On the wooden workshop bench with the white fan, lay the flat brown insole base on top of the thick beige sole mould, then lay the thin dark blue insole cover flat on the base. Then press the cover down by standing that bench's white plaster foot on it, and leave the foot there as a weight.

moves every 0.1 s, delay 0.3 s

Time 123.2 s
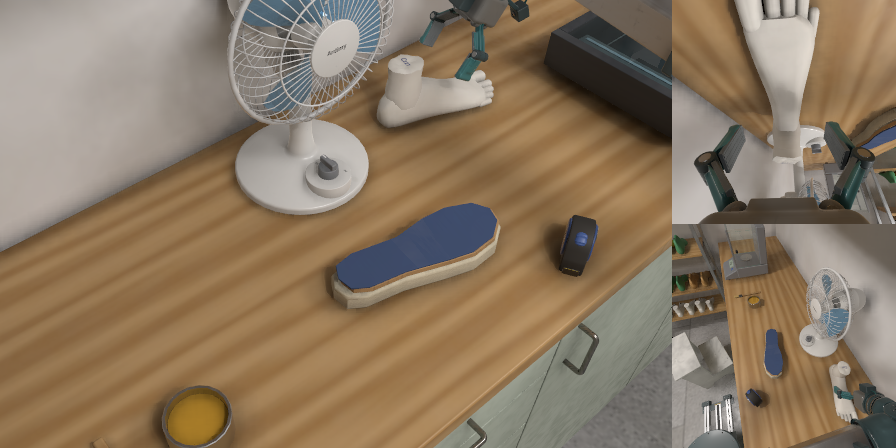C548 R542683504456587477546500411095e583636497

R491521495
R495512497
hold
hold
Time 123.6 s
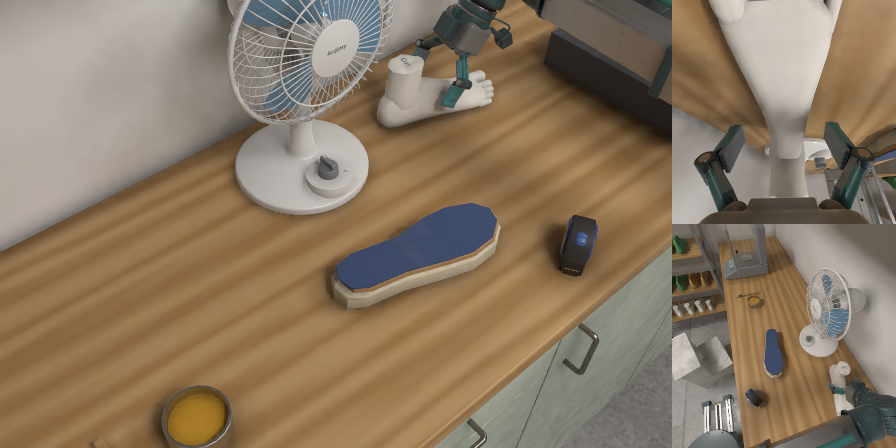C548 R538692502456587477546500411095e580643496

hold
R500500500500500500460
R500500500500500500460
R500500500500500500460
R500500500500500500460
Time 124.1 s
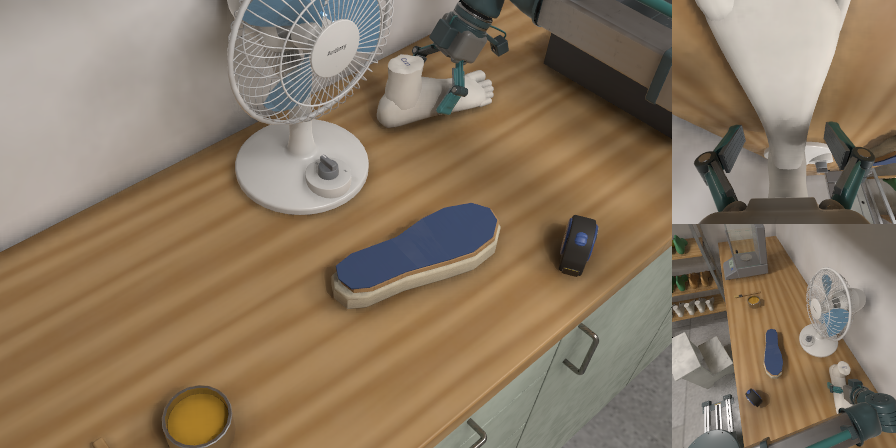C548 R537694501456587477546500411095e579646495

R500500500500500500460
R500500500500500500470
hold
R500500500
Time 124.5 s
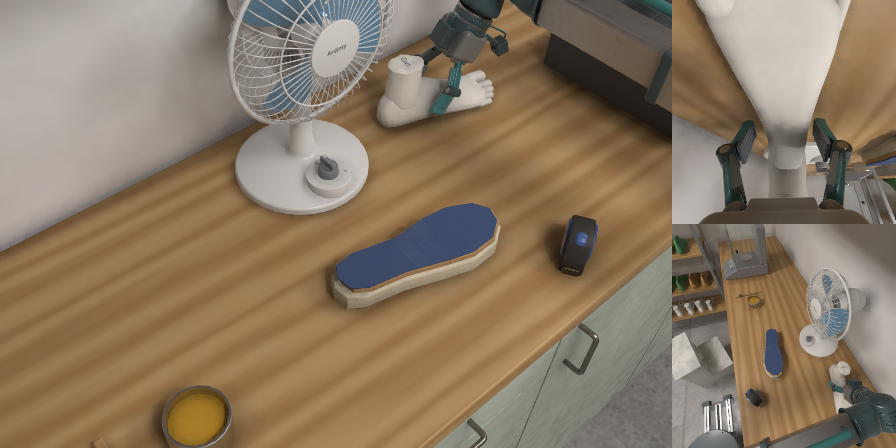C548 R537694501456587477546500411059e579646495

hold
hold
R500487500
R501472499
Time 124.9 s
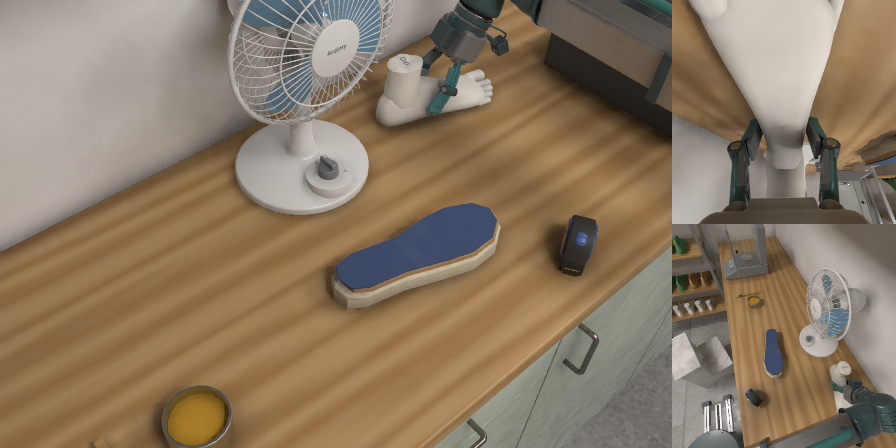C548 R537694501456587477546500411056e579646495

R504453495
R510440489
R520445475
R529458461
R536474449
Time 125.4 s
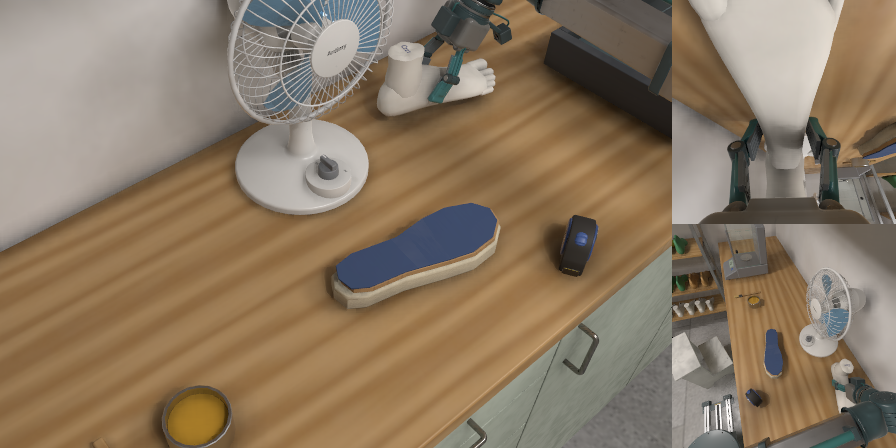C548 R538684500456587477546500411056e579636494

R537484442
R535490437500499500500
R530493434
R522494431
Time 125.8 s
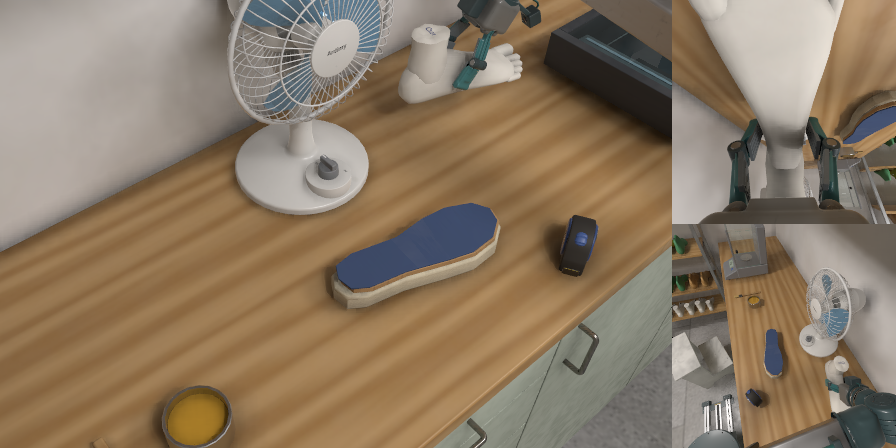C548 R548673486456587477546500411056e589627481

R513495429499499500500
R503495429499499500500
R495495429
R486495430
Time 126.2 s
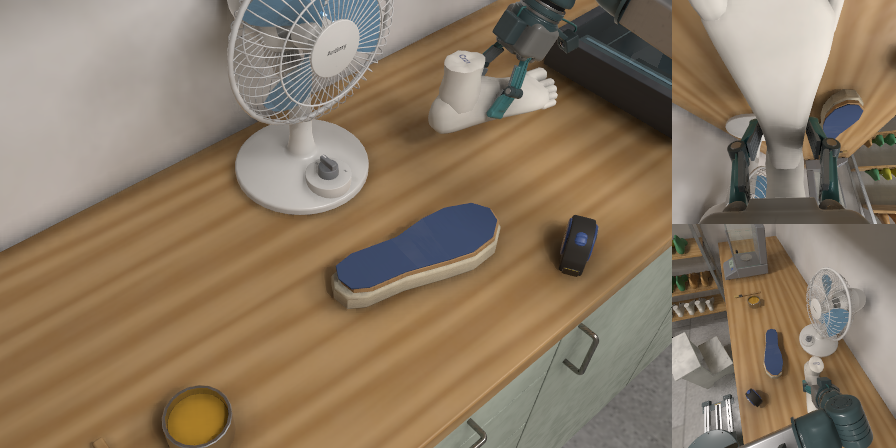C548 R556672465456587477546500411056e598626461

R478495432500499500500
R469495436
R461495440
R454496445499499501500
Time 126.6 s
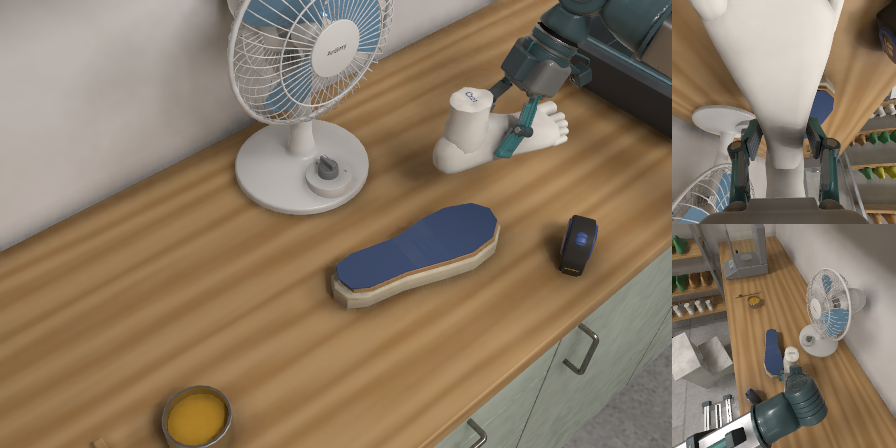C548 R553671443456587477547500412056e596626441

R448497450
R444499455
R444501459500499500500
R455508469
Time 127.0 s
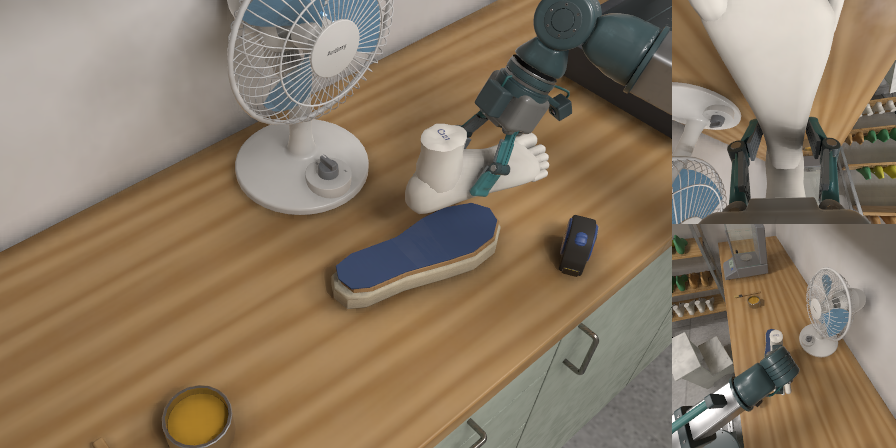C548 R539670425456587476548500412056e585625426

R470514480
R485513490
hold
hold
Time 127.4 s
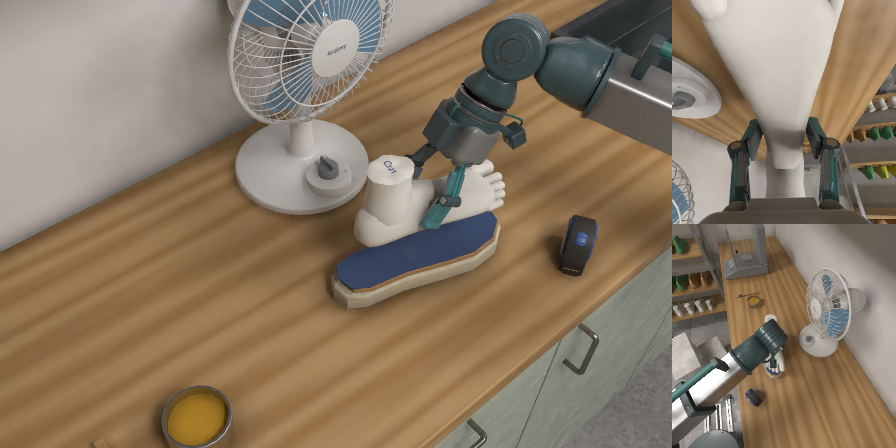C548 R524672414457587476548500413056e571627417

hold
hold
R501506501
R501514501
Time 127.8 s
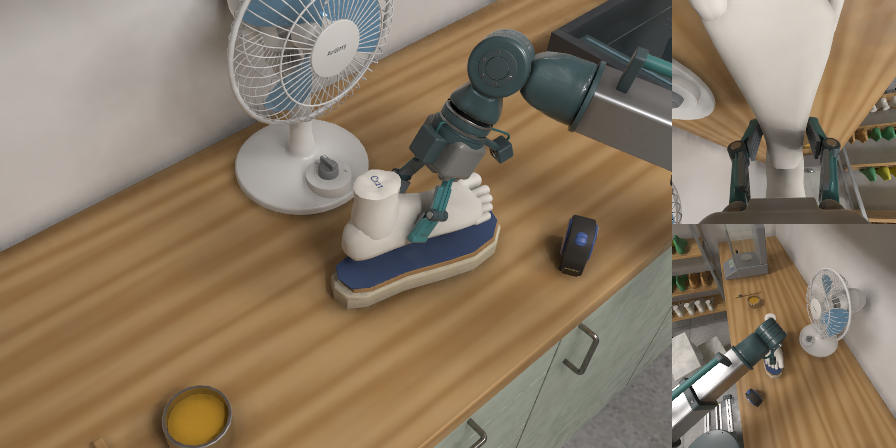C548 R523675413457587476548500413056e570629417

R502522501
R501524500
R501520500
R501513500
hold
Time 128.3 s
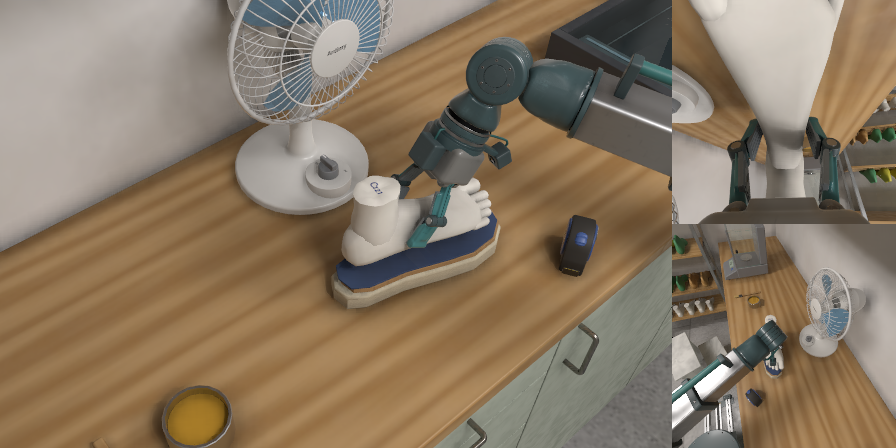C548 R523679413457587476549500413056e570632417

hold
hold
R500498500
hold
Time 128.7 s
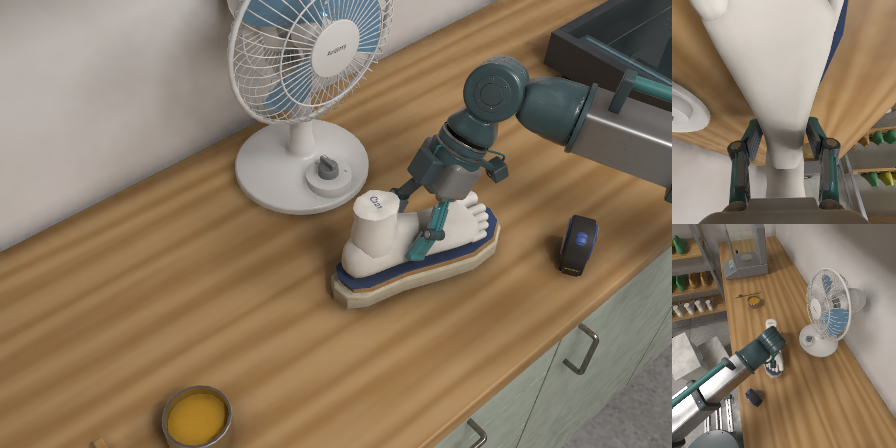C548 R523684413456587476549500413056e570637417

hold
hold
R500500500500500500539
hold
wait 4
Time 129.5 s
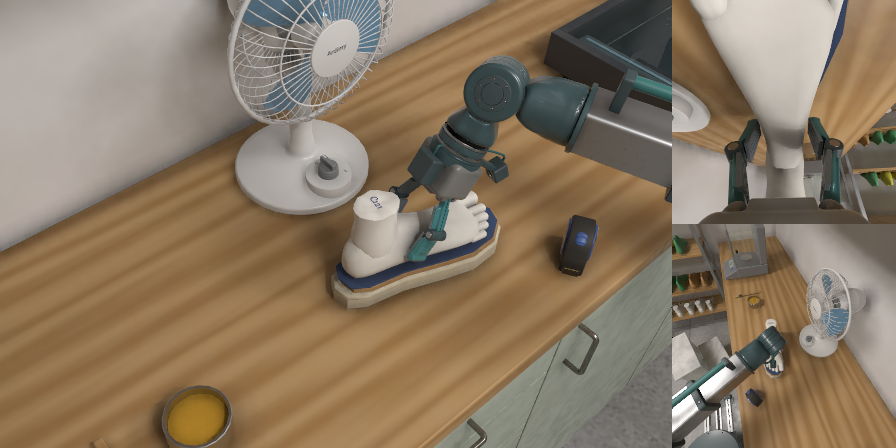C548 R523684413456587476549500413071e570637417

hold
R503494502
R508485504
R515469508
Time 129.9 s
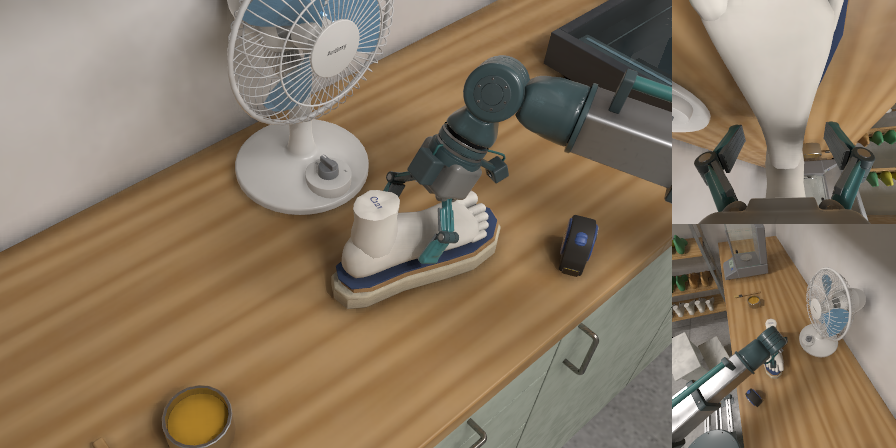C548 R523684413457587476549500413095e570637417

R522453511
R528442515
R533439518
R536439520
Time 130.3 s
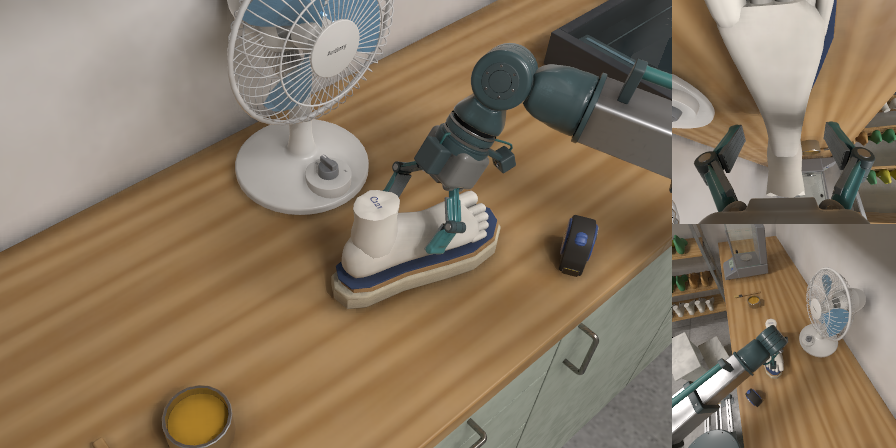C548 R526676415456587476549500413095e573630418

R538441521
R535448519
R530457516
R521471511
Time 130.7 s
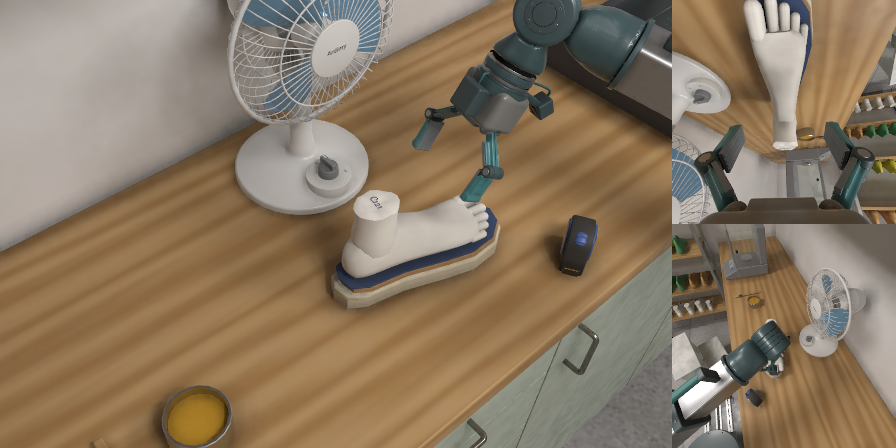C548 R537657421456587476548500412095e583614423

hold
hold
R501498501
hold
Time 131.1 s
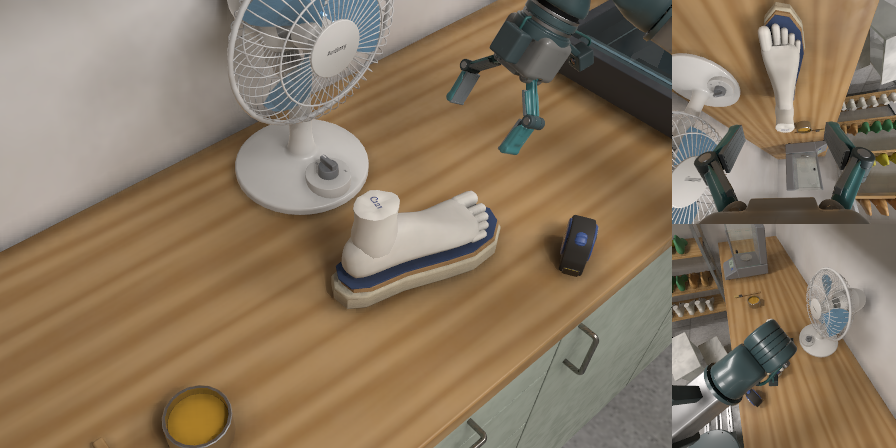C548 R545646426456587476548500413095e589605427

hold
hold
hold
hold
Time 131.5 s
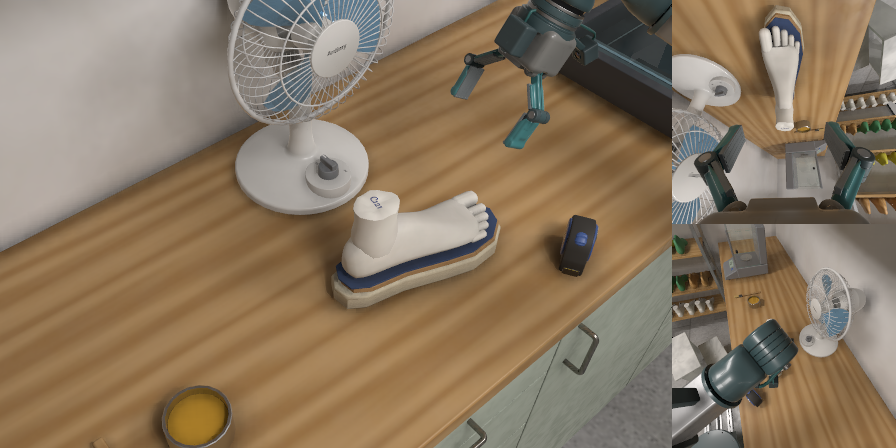C548 R545646426457587476548500413095e589605427

hold
hold
hold
hold
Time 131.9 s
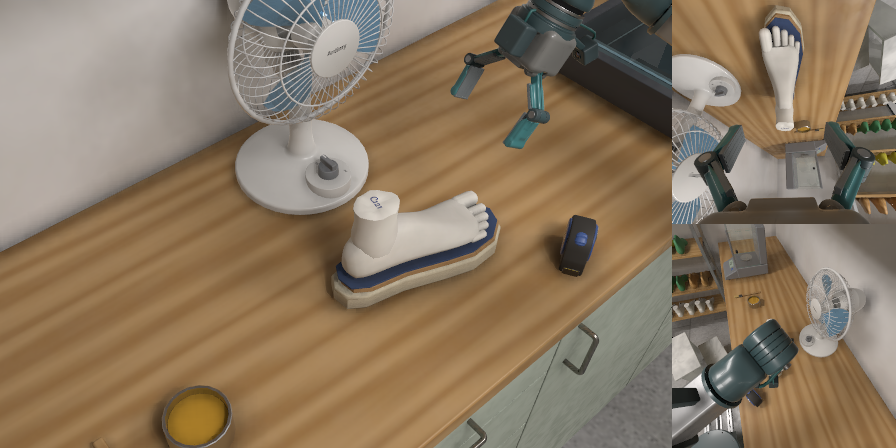C548 R545646426457587476548500413095e589605427

hold
hold
hold
hold
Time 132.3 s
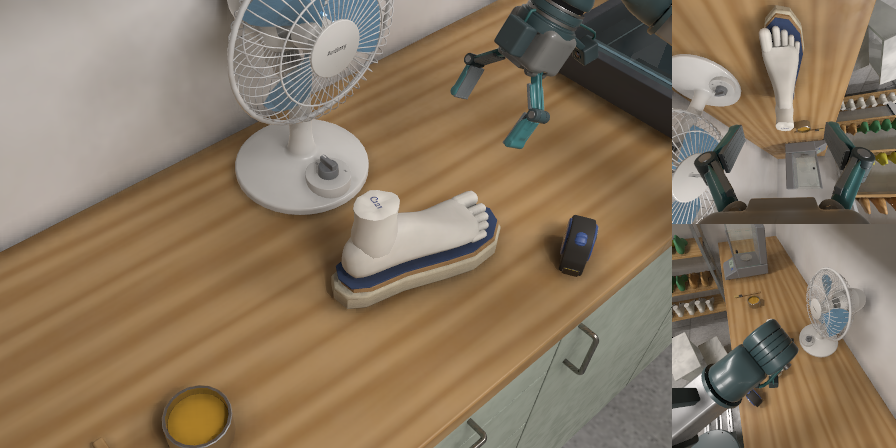C548 R545646426457587476548500413095e589605427

done
